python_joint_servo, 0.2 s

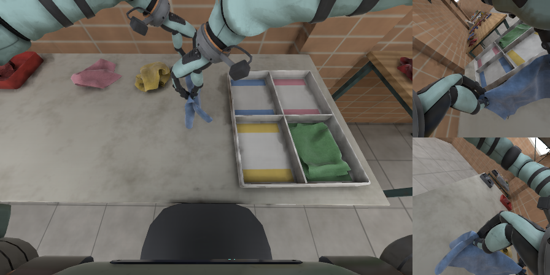R joints 127 52 -95 109 134 -45 0, 443 39 192, 0 0 -100, 9 100 0, 0, tips 12 34 103, 14 47 104, 3 46 104. L joints 104 54 -71 85 131 -71 0, 583 52 193, 0 0 -100, -32 95 0, 0, tips 13 -37 103, 21 -46 105, 4 -45 105. Torso joints 159. Base. Head 0 49. Camera 191 -3 451, 46 0 -89, 0 -100 0
right.servo_j([2.224, 0.901, -1.658, 1.896, 2.339, -0.792, 0.008])
right.gripper.move(0.000)
right.move_thumb(0.012, 0.034, 0.103)
right.move_index(0.014, 0.047, 0.104)
right.move_middle(0.003, 0.046, 0.104)
left.servo_j([1.819, 0.947, -1.240, 1.485, 2.286, -1.246, 0.002])
left.gripper.move(0.000)
left.move_thumb(0.013, -0.037, 0.103)
left.move_index(0.021, -0.046, 0.105)
left.move_middle(0.004, -0.045, 0.105)
torso.move(0.159)
base.move(0.000, 0.000, 0.000)
head.move(0.000, 0.849)

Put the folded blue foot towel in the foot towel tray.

right.servo_j([2.227, 0.894, -1.659, 1.891, 2.338, -0.793, 0.012])
right.move_thumb(0.016, 0.054, 0.094)
right.move_index(0.016, 0.033, 0.098)
right.move_middle(0.004, 0.040, 0.101)
left.servo_j([1.816, 0.952, -1.238, 1.487, 2.288, -1.245, -0.002])
left.move_thumb(0.015, -0.055, 0.094)
left.move_index(0.017, -0.033, 0.099)
left.move_middle(0.004, -0.038, 0.101)
base.move(0.001, -0.042, -0.001)
